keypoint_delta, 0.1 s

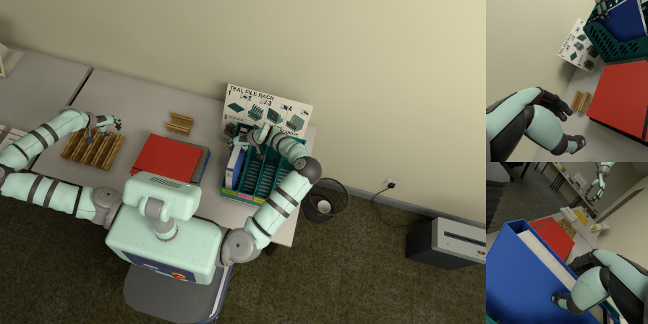R 41 1244 655, -7 100 2, -96 -7 27, 26, tips 14 22 104, 18 61 105, 3 61 104. L -465 1160 682, 1 100 0, -72 0 -70, 35, tips 13 -15 104, 17 -63 105, 3 -63 105. Base. Camera 1523, 5 90 43, 100 -5 0

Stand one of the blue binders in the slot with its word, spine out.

R498500502485500504513502496t502532485i499478493m501489496 L500500500496500497503500503t500500500m500500500 B500500500
